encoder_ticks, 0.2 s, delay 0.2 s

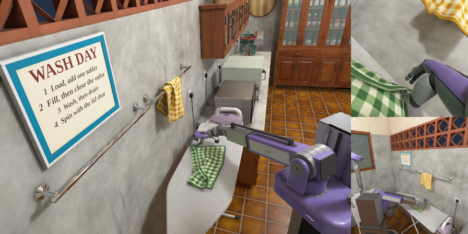R joints 87 75 173 76 -57 -95, 267 -710 919, 49 -25 -84, 74 -38 55, 27, tips 15 26 122, 24 68 123, 6 68 123, -8 32 79, -18 32 71. Torso joints 694. Camera 845 493 1879, -32 -82 -48, -91 41 -9
3041,2903,173,2911,1396,965,27,15,26,122,24,68,123,6,68,123,-8,32,79,-18,32,71,694

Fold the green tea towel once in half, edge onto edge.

3041,2903,173,2911,1396,965,13,15,34,122,24,61,123,6,59,123,-8,31,78,-18,32,70,694
